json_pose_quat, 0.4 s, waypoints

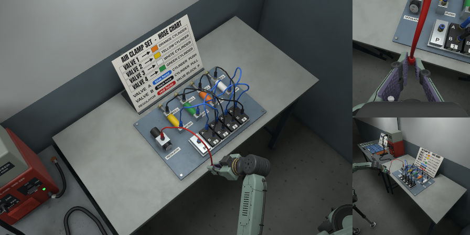R 603 303 985, 44 38 -81, 61 -79 -4, 13. Base. Camera 185 543 2236, 48 -12 -87, -32 -95 -5
{"arm": {"position": [0.603, 0.303, 0.985], "rotation": [0.116, -0.903, -0.299, -0.284], "gripper": 0.013}, "base": [0.000, 0.000, 0.000]}

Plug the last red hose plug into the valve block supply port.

{"arm": {"position": [0.696, 0.293, 1.022], "rotation": [0.083, -0.911, -0.210, -0.346], "gripper": 0.000}}
